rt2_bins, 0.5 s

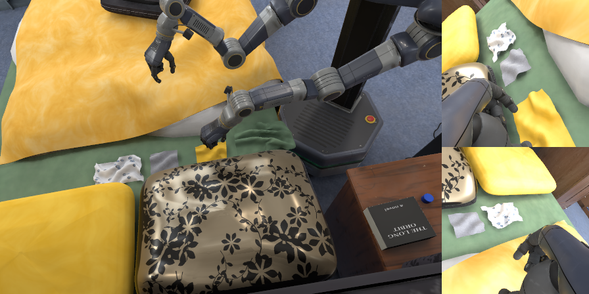R 536 -481 265, 0 0 -100, 99 -17 0, 29, tips 15 16 124, 15 77 125, 6 43 74, -10 40 66, -21 39 60. L 591 -242 91, 0 0 -100, -73 68 0, 29, tips 15 -17 124, 15 -77 125, 6 -44 75, -10 -40 67, -21 -39 60. Camera 955 196 1013, -33 -38 -86, -60 79 -12

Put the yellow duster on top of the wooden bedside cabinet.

0 128 129 119 128 128 128 178 128 128 128 128 128 128 128 128 128 128 128 128 128 128 128 128 128 120 128 128 128 178 128 128 128 128 128 128 128 128 128 128 128 128 128 128 128
